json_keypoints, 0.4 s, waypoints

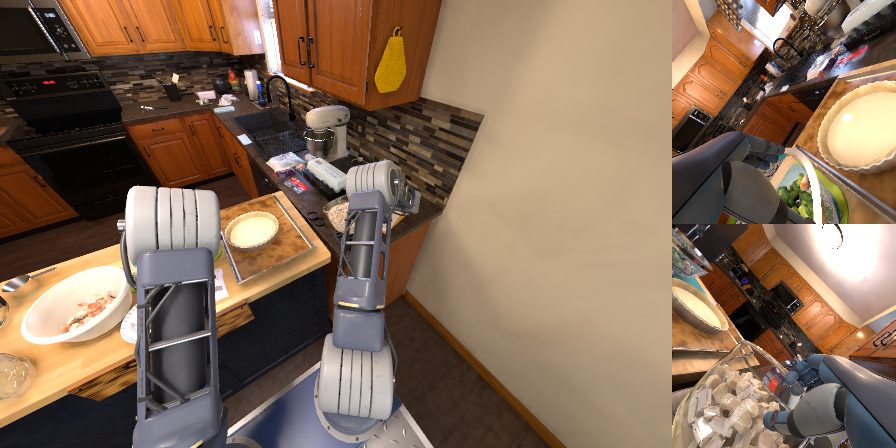R 671 -530 1115, 46 17 -87, 84 25 49, 27, tips 10 31 105, 19 71 91, 4 71 94, -12 70 92. L 822 15 1140, 25 -7 -97, -93 25 -26, 81, tips 13 10 103, 18 -89 104, 3 -89 105, -11 -90 102. Camera 132 -48 1701, 60 -41 -69, -56 -83 0
{"right": {"points": [616.2, -550.4, 1219.4, 651.4, -536.3, 1103.1, 691.1, -524.5, 1126.2], "thumb": [9.6, 31.3, 105.2], "index": [18.6, 71.4, 91.5], "middle": [4.0, 71.2, 93.7], "ring": [-11.6, 70.1, 91.9]}, "left": {"points": [792.6, 23.0, 1255.5, 775.5, 27.7, 1126.6, 869.3, 2.4, 1152.5], "thumb": [12.6, 10.3, 103.3], "index": [17.7, -89.0, 104.3], "middle": [3.4, -89.5, 105.3], "ring": [-10.6, -90.1, 102.1]}}

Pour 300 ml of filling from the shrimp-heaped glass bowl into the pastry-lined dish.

{"right": {"points": [576.8, -559.5, 1200.1, 637.4, -539.9, 1097.2, 660.7, -532.9, 1117.0], "thumb": [11.1, 52.9, 96.7], "index": [18.9, 67.5, 88.2], "middle": [4.0, 70.3, 93.5], "ring": [-11.3, 66.2, 89.4]}, "left": {"points": [792.9, 23.3, 1255.7, 775.7, 28.0, 1126.8, 869.6, 2.7, 1152.6]}}
